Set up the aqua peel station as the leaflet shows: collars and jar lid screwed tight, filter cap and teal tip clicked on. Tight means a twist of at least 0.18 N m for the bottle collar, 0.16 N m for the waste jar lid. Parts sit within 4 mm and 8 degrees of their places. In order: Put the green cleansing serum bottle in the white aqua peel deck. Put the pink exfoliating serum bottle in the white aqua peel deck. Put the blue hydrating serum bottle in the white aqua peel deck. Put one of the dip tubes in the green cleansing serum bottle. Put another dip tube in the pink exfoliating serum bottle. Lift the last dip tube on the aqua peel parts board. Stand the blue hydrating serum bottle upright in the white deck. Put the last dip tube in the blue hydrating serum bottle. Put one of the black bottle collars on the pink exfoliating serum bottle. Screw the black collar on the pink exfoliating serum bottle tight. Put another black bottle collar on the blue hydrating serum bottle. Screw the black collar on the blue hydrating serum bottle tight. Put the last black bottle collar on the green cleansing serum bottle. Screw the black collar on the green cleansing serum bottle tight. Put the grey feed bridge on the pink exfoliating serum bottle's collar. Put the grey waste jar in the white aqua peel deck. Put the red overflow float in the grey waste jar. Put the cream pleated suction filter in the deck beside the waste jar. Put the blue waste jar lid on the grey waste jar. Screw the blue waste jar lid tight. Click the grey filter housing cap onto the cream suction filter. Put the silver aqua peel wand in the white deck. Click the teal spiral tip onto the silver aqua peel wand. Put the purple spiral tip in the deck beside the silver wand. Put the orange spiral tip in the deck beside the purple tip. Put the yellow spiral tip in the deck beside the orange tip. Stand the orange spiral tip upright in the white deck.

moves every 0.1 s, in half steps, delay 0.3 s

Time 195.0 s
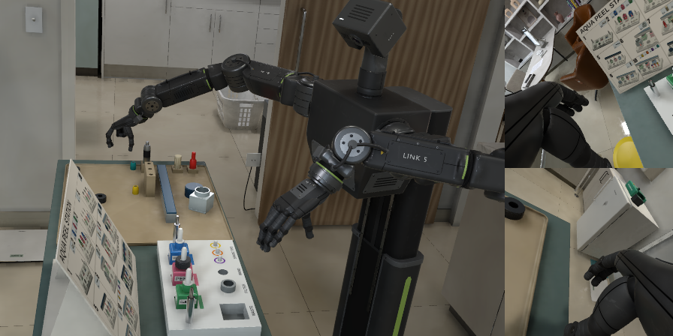C523 R404696723500600500403500523058t512504604i520574605m506575605r492534555l482533550e493622720 L535637498500600500587500550080t513510603i518411604m503410605r489410602l476412586e635598510

B486470555
B488476544
B491482532
B495490518
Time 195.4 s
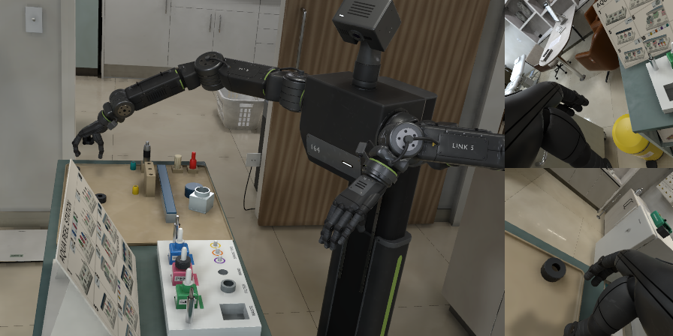C523 R386696700500600500400500503058t512504604i520574605m506575605r492534555l482533550e474622715 L561637508500600500575500566080t513510603i518411604m503410605r489410602l476412586e655598537

hold
hold
hold
hold
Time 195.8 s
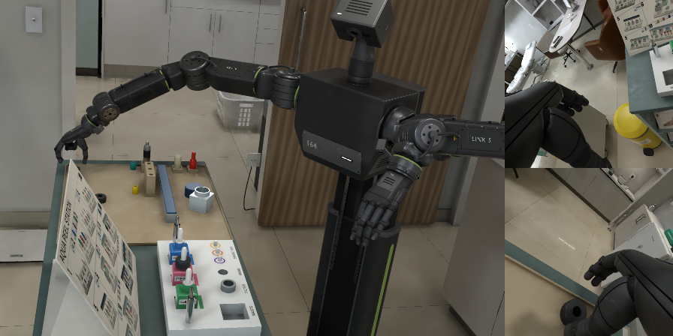C523 R380697691500600500400500494058t512504604i520574605m506575605r492534555l482533550e469622713 L570637513500600500569500572080t513510603i518411604m503410605r489410602l476412586e660598547

hold
hold
hold
hold
